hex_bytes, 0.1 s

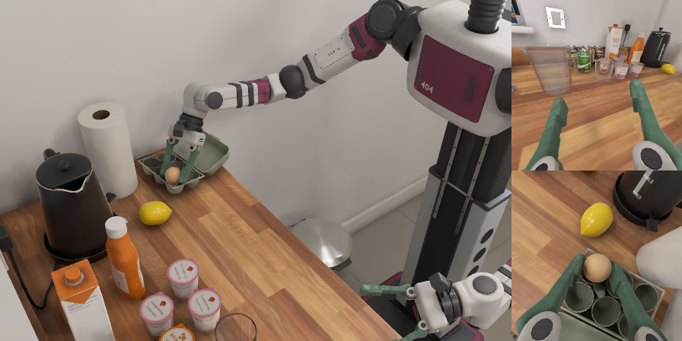R -212 928 1072, -32 77 -55, -87 0 50, 39. L 219 883 603, -98 13 -17, -20 -32 92, 100. Camera 993, 0 65 76, 100 0 0

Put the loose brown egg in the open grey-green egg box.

7FA80A8398008008009C2800800800800800800000
